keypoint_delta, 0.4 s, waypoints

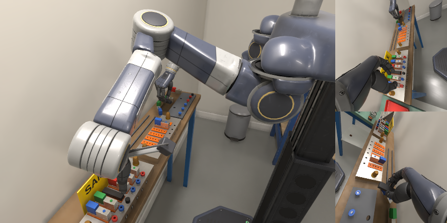R -4 489 924, 0 100 0, -66 0 -75, 12, tips 15 32 125, 25 59 126, 8 60 125, -10 43 56, -22 42 51. L -101 401 325, 0 100 0, 24 0 -97, 27, tips 15 -26 124, 24 -67 125, 6 -67 125, -10 -40 66, -21 -39 59. Base. Camera 581, 1 52 85, 100 -2 0

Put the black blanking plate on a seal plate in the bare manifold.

R480498401490501493511501507t504527490i497487494m498487494r500501500l500500500 L500500500501500496499500504t500500500r500500499l500500500 B500500500
